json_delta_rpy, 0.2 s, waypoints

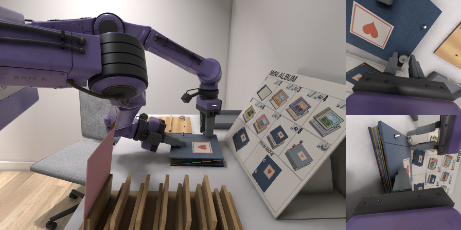R 543 66 42, 93 -9 -37, 37 -4 93, 0. L 655 123 48, 0 0 -100, -4 100 0, 32. Base. Camera 342 -581 348, 25 92 -30, 97 -26 0

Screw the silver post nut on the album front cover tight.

{"right": {"position": {"x": 0.3, "y": 0.1, "z": -0.5}, "rotation": {"roll": -0.1, "pitch": 0.0, "yaw": 0.3}}, "left": {"position": {"x": 0.3, "y": -0.1, "z": -0.2}, "rotation": {"roll": 0.0, "pitch": 0.0, "yaw": 33.5}}}
